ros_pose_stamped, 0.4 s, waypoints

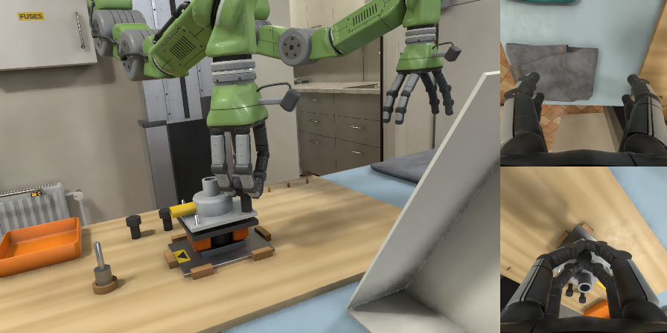R 610 -99 116, 0 0 -100, 70 -72 0, 0, tips 19 -3 145, 18 6 146, -18 4 146, -18 -5 146. L 478 386 153, 0 0 -100, 0 -100 0, 126, tips 18 74 147, 18 -74 147, -18 -74 147, -18 74 147. Base. Camera 1091 -290 280, -89 38 -25, 41 91 -9
right_pose: {position: {x: 0.6103, y: -0.0987, z: 0.1158}, orientation: {x: 0.926, y: 0.377, z: 0.000, w: 0.001}}
right_gripper: {position: 0.0000}
right_thumb: {thumb_x: 0.0186, thumb_y: -0.0031, thumb_z: 0.1452}
right_index: {index_x: 0.0184, index_y: 0.0061, index_z: 0.1459}
right_middle: {middle_x: -0.0184, middle_y: 0.0042, middle_z: 0.1458}
right_ring: {ring_x: -0.0184, ring_y: -0.0051, ring_z: 0.1463}
left_pose: {position: {x: 0.4782, y: 0.3862, z: 0.1531}, orientation: {x: 1.000, y: 0.000, z: -0.001, w: 0.000}}
left_gripper: {position: 0.1261}
left_thumb: {thumb_x: 0.0184, thumb_y: 0.0740, thumb_z: 0.1466}
left_index: {index_x: 0.0184, index_y: -0.0741, index_z: 0.1465}
left_middle: {middle_x: -0.0184, middle_y: -0.0741, middle_z: 0.1465}
left_ring: {ring_x: -0.0184, ring_y: 0.0741, ring_z: 0.1465}
base: {forward: 0.0000, left: 0.0000, turn_left: 0.000}

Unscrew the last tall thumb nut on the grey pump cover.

right_pose: {position: {x: 0.6110, y: -0.0985, z: 0.1223}, orientation: {x: 0.997, y: 0.076, z: -0.002, w: 0.001}}
right_gripper: {position: 0.0099}
right_thumb: {thumb_x: 0.0188, thumb_y: -0.0128, thumb_z: 0.1461}
right_index: {index_x: 0.0184, index_y: 0.0130, index_z: 0.1469}
right_middle: {middle_x: -0.0184, middle_y: 0.0135, middle_z: 0.1469}
right_ring: {ring_x: -0.0184, ring_y: -0.0131, ring_z: 0.1474}
left_pose: {position: {x: 0.4783, y: 0.3862, z: 0.1530}, orientation: {x: 1.000, y: 0.000, z: 0.000, w: 0.000}}
base: {forward: 0.0000, left: -0.0001, turn_left: 0.000}
